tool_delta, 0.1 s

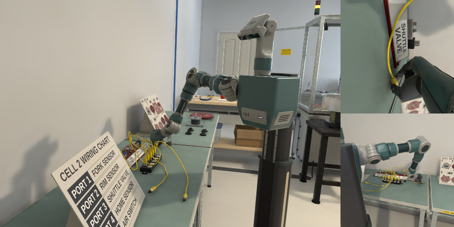R -71 522 1696, 3 71 71, -100 1 4, 2, tips 15 35 123, 16 60 124, 7 45 63, -10 42 56, -22 41 51. Base. Camera 535, 1 18 98, 100 -3 0

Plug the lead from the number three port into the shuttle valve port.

R497500496500500500498t501514496i502486495m500500500r500502499l500500500 B500500500
